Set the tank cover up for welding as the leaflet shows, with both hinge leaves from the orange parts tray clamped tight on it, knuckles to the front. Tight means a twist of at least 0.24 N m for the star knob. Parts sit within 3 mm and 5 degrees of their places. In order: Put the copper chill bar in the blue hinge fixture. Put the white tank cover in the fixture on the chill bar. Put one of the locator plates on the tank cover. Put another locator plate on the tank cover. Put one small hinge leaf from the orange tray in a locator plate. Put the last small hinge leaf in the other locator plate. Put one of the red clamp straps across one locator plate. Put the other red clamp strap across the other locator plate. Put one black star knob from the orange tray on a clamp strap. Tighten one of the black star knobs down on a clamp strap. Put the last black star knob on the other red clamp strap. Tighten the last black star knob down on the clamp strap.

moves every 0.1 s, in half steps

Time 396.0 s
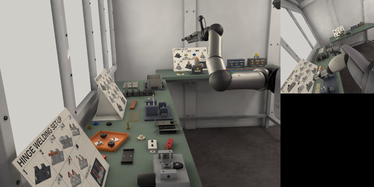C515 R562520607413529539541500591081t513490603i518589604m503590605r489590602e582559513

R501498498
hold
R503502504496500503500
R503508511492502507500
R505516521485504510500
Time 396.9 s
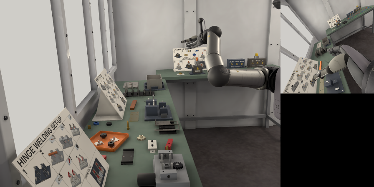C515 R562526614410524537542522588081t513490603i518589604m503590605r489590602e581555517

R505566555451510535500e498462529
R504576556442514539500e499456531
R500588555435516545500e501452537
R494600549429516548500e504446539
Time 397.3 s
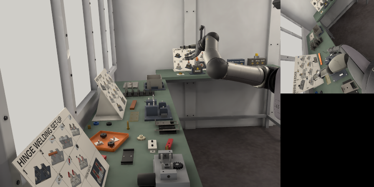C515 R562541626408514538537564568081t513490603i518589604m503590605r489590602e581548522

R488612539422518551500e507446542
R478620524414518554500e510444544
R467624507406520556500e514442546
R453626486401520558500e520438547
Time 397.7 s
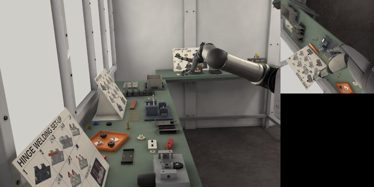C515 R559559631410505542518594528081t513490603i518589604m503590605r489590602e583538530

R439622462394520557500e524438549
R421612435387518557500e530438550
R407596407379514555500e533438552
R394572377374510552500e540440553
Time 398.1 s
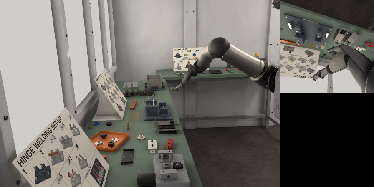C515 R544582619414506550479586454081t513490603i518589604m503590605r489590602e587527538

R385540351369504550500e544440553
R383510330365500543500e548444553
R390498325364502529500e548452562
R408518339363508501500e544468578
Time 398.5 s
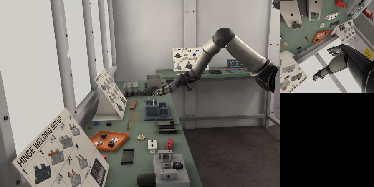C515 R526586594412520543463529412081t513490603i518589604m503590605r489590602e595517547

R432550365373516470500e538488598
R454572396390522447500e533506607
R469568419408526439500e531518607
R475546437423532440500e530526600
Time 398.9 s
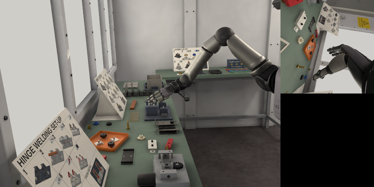C515 R515599572431569521448473419081t513490603i518589604m503590605r489590602e601517564

R476520451434536449500e530530591
R474496463444542456500e528532579
R473482474455546462500e521530562
R475476482464548465500e513524543
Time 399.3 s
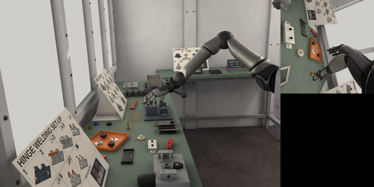C515 R511600565456589510422468446081t513490603i518589604m503590605r489590602e606522578

R482474488472550467500e506518526
R488474489479550468500e501512514
R495476488482548470500e499510506
R502476488485544474500e496506503
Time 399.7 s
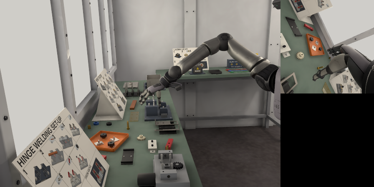C515 R510596563477597507405479476081t513490603i518589604m503590605r489590602e607525582

R507478488486542475500e496504500
R508478489489538478500e496504500
R510478490491536479500e496504500
R511478492492532482500e497504501
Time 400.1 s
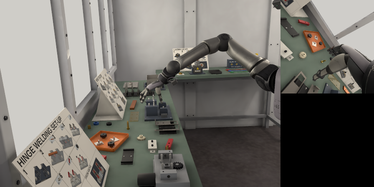C515 R511592562491600503400491500081t513490603i518589604m503590605r489590602e606525582

R513480493492528485500e497504501
R512482495495522488500e499502502
R510484494496518491500e499502502
R507488495497512494500e499502502
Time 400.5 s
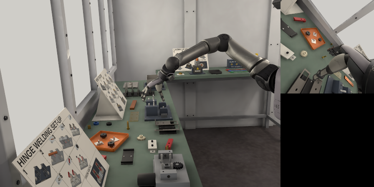C515 R513590561498600501401498513081t513490603i518589604m503590605r489590602e606526582

R505494496497508496500e500502500
R504496497
hold
hold
hold
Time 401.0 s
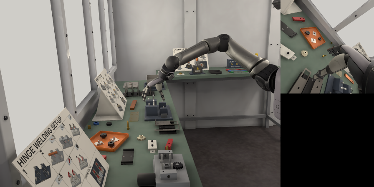C515 R514589561500600500401500516081t513490603i518589604m503590605r489590602e606526582

hold
hold
R502496496
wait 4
B500497500
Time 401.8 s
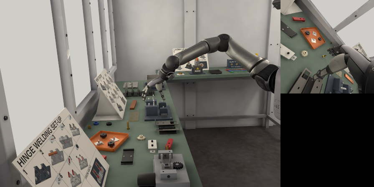C515 R514589561500600500401500516081t513490603i518589604m503590605r489590602e606526582

B500491501
B499483501
B498475502
R503500504 B498468502
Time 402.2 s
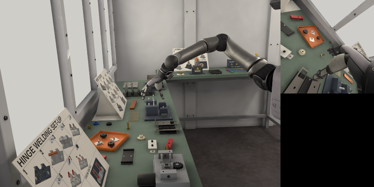C515 R513589566500600500401500516081t513490603i518589604m503590605r489590602e605526588

B498462503
B498457503
B498451504
B498446504
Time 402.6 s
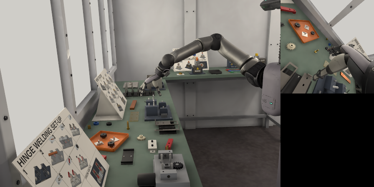C515 R510589584500600500401500515081t513490603i518589604m503590605r489590602e602526606

B498441504
B497438504
B497435505
B497432505
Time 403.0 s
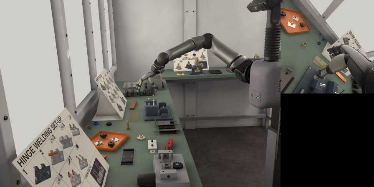C515 R505589609500600500401500513081t513490603i518589604m503590605r489590602e597526632

B497430505
B497429505
B497429505
B496430505
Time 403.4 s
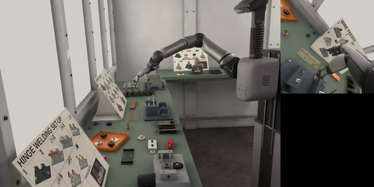C515 R500589637500600500401500512081t513490603i518589604m503590605r489590602e591526662

B496431505
B497433505
B498437505
B497440504
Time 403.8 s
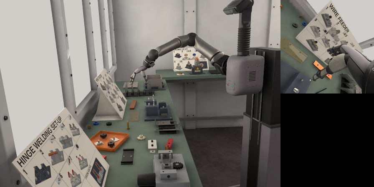C515 R494589664500600499401500510081t513490603i518589604m503590605r489590602e585526690

B497444504
B498449504
B498455503
B498460503
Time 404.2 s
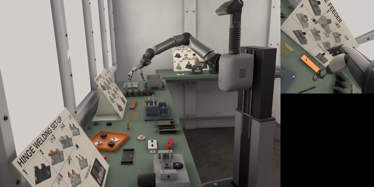C515 R490589685500600499400500509081t513490603i518589604m503590605r489590602e580525712

B499467503
B499474502
B499480501
B499487501
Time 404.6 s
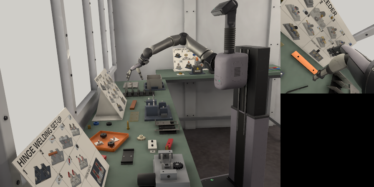C515 R487589696500600500400500508081t513490603i518589604m503590605r489590602e577525724

hold
hold
hold
hold
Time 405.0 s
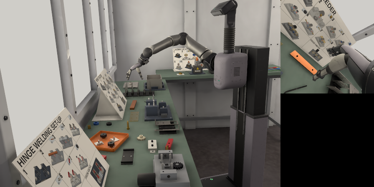C515 R487589696500600500400500508081t513490603i518589604m503590605r489590602e577525725

hold
hold
hold
hold
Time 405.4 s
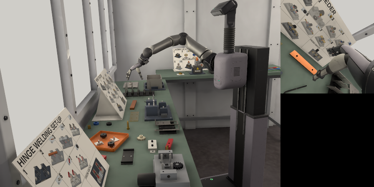C515 R487589697500600500400500508081t513490603i518589604m503590605r489590602e577526725

R499510497t500507501i500493501m500492500r500493500
R496524498t500512501i500488501m500488500r500488500
R492552498t500512501i500487501m500488500r500488500
R488576496t500512500i500489500m500488500r500488500
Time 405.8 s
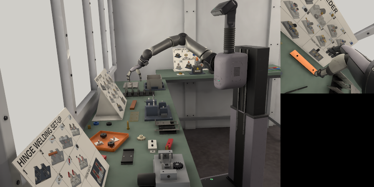C515 R486593697500600500400500508066t513500605i518578606m503579605r490579602e575527724

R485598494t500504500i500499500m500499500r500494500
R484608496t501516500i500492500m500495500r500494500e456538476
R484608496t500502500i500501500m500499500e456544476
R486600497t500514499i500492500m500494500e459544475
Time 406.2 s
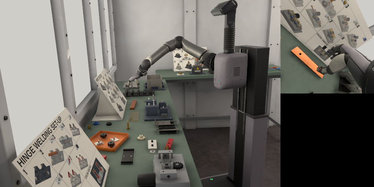C515 R483611696501600500400501508047t513512605i518571606m503573605r490571602e568532720

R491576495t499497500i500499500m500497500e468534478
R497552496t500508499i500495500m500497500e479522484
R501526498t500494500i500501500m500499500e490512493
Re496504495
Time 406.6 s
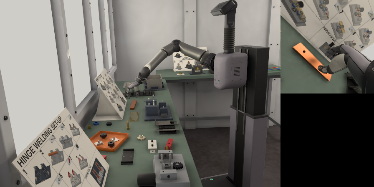C515 R482622696500600500400500508041t513515604i518567606m503570605r490570602e564537717

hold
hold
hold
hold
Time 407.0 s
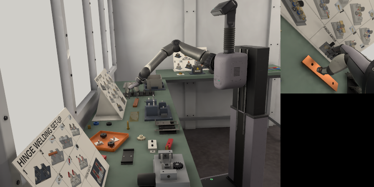C515 R482623696500600500400500508047t513510605i518569606m503570605r490570602e564537717

hold
hold
R499486497
R494472494
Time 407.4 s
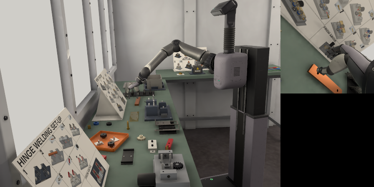C515 R482622696500600500400500508047t513509605i518569606m503570605r490570602e564537717

R481448490502498501500
R466432484502494501500
R437442473502492501500
R419472465500490500500
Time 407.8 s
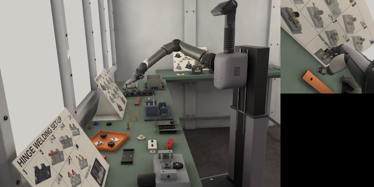C515 R476612694500600500400500506047t513509605i518569606m503570605r490570602e563537715

R421520466500492500500
R439556474500494500500
R467564485500496500500
R488550493
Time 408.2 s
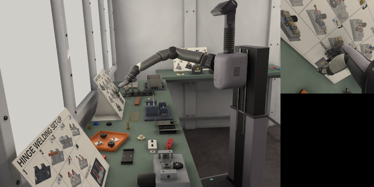C515 R464619689501600500400501502047t513509605i518569606m503568605r490570602e556549707

R496528498m500502500
hold
Rm500502500
Rm500502500
hold
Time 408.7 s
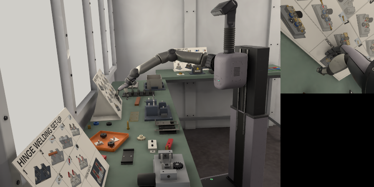C515 R463622689500600500400500501047t513509605i518569606m503569605r490570602e555552706

Rm500502500
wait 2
R510498507
R518498517e509490525
R535496537500502500500e521476545
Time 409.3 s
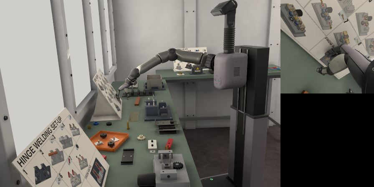C515 R465623691500600500400500501048t513509605i518569606m503571605r490570602e555551707

R549496552500504500500m500499500
R561496565
R566498567500504500500
R567498570500504500500
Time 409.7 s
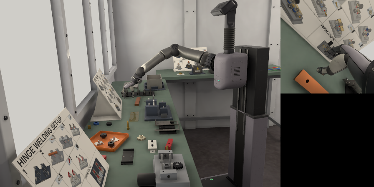C515 R475622702500600500400500504048t513509605i518569606m503570605r490570602e561544718

R567498570500506500500
R566498567e551478562
R563498564501504498500
R550498550
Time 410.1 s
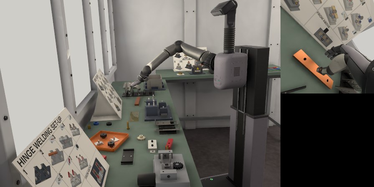C515 R484622713500600500400500506048t513509605i518569606m503570605r490570602e570539728

R536498535500502500500
R520498518500502500500
hold
hold
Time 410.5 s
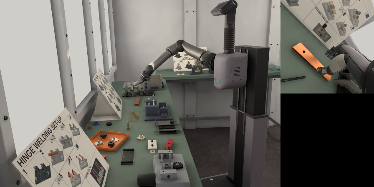C515 R489622718500600500400500508048t513509605i518569606m503570605r490570602e574539732

hold
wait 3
R501512498
R501528498
R501550498
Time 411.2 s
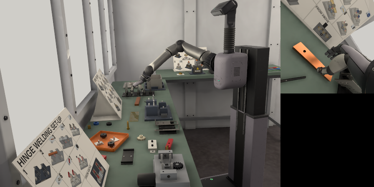C515 R489624718500600500400500508048t513509605i518569606m503570605r490570602e573539731

R501564498
R504562497e477534492
R503548499e484528496
R503526499
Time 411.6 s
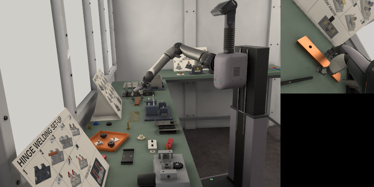C515 R489635718500600500400500508048t513509605i518569606m503570605r490570602e569544729

hold
hold
R501502498
Ri500501499
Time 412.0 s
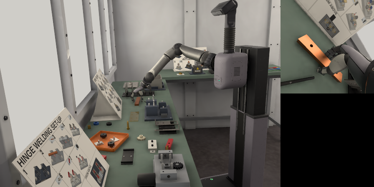C515 R489636718500600500400500508048t513509605i517569606m503570605r490570602e569544729

hold
hold
R501500498
R501498498
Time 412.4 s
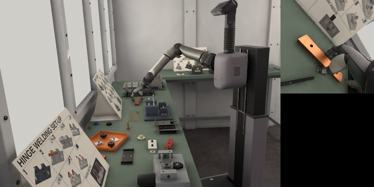C515 R489636718500600500400500508049t512509605i517570605m503570605r490570602e569544729

Ri500499501
hold
Rt500504500i500495500m500496500r500496500
Rt500505500m500495500r500495500
Rt500505500i500495500m500495500r500495500
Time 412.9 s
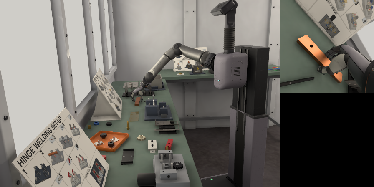C515 R489636718500600500400500508042t513512605i517566605m503566605r490567602e569544729

Rt500504500i500495500m500495500r500495500
R503498499500498500500t500504500i500495500m500495500r500495500
Rt500504500i500495500m500495500r500495500
Rt500504500i500495500m500495500r500495500
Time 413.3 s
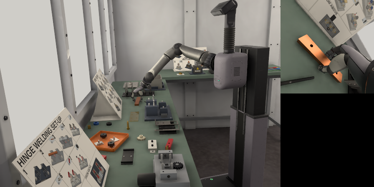C515 R489636718500600500400500507032t513516605i517560605m503560605r490561602e569544729

Rt500504500i500495500m500495500r500495500
Rt500505500i500497500m500501500r500495500
Rt500505500i500501500m500501500r500499500
Rt500508498i500496499m500497499r500498499
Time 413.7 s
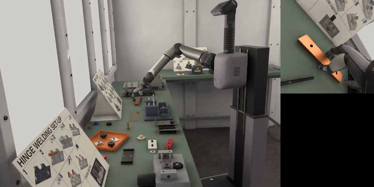C515 R489635718500600500400500507028t513519605i517559606m503560605r489558603e569544729

Rt502521494i500487497m500492498r500496499
Rt503532486i500479493m500488496r500493498
Rt504535484i499478492m501488496
Rt504536484i499478492m501488496r501493498
R501492498t504535484
R501482498500502500500
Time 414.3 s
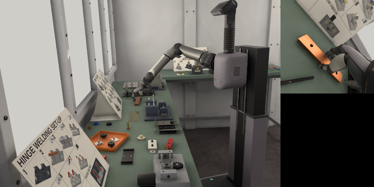C515 R489635718500600500400500507024t513521604i518557605m504557605r490557602e569544729

R502462496
R504444493
R507444490501500503500
R509450491502500505500
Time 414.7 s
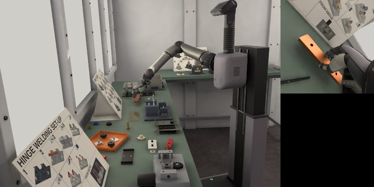C515 R489628717499600500400499507024t515521605i518557605m504557605r490556602e571541730

R507468492
hold
hold
hold
hold
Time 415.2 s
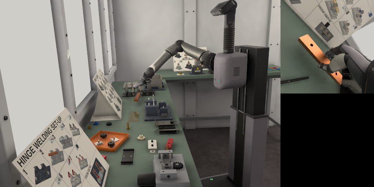C515 R489626716498600500400498507024t515521605i518557605m504557605r490556602e573539730

hold
R505492498t501535483i499477491
hold
R505492498
R504492497
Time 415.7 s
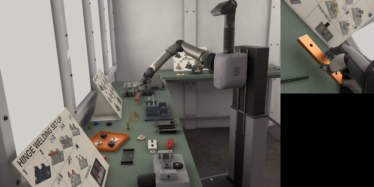C515 R490626717498600501400498507024t514520604i520557605m504557605r490556602e573538731

hold
hold
R507480490501500503500
R514464483501500507500
R525438466501498514500e539480525
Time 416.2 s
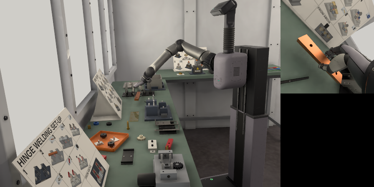C515 R490624715497600501400497507024t514520604i520557605m504557605r490556602e574537731

R535416453502498522500e554482538
R542400439504498527500
R549398426503498529500
R557418411502496530500
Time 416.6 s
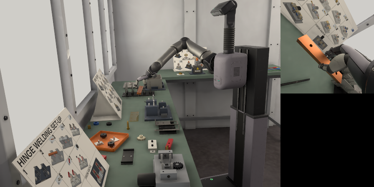C515 R495611708485599502401484506024t514520604i520556605m504557605r490556602e584534738

R566442399499496531500
R571468390497494526500
R571482386495494518500
R572492384492494507500
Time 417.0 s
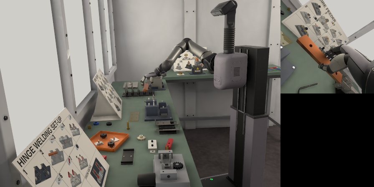C515 R507602688467594500406467504024t514520604i520556605m504556605r490556602e586536741

R570494383493494496500
R570498383492496485500
R567500384495496475500
R566512386500496466500
